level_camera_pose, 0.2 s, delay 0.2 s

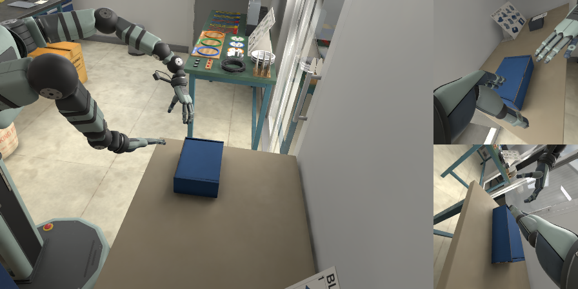R -194 697 762, 32 95 0, 61 -21 77, 26, tips 47 87 63, 22 121 81, 3 130 84, -15 121 82. L -98 633 954, -23 94 -25, -72 0 69, 81, tips 12 10 103, 18 -88 104, 3 -90 105, -11 -90 102. Base. Camera 1628, 6 62 78, 100 -9 0
R452674441532595500561479577026t500500500i500500500m500500500r500500500 L475658489477594475428500569081t500500500i500500500m500500500r500500500 B500500500

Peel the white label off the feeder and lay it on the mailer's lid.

R452674440532595500561479577050t513450530i496479517m500478516r503489510 L475658489477594475428500569080t500499500
